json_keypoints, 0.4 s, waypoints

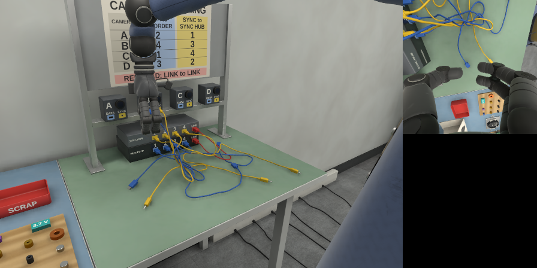R 809 62 984, -10 4 -99, -98 16 10, 27, tips 0 -25 159, 15 24 160, -15 24 160. Base. Camera 63 336 1296, 78 -50 -38, -53 -85 2
{"arm": {"points": [820.7, 56.9, 1103.7, 832.0, 58.3, 982.0, 786.0, 65.8, 986.9], "thumb": [0.0, -25.5, 158.7], "index": [15.2, 23.9, 159.9], "middle": [-15.2, 23.9, 160.0]}, "base": [0.0, 0.0, 0.000]}

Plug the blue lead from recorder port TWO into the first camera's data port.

{"arm": {"points": [815.8, 103.7, 1047.6, 830.5, 118.8, 927.1, 788.2, 98.4, 928.6], "thumb": [0.0, -25.6, 158.6], "index": [15.2, 23.9, 159.8], "middle": [-15.2, 24.0, 160.0]}, "base": [-0.1, 0.1, 0.000]}
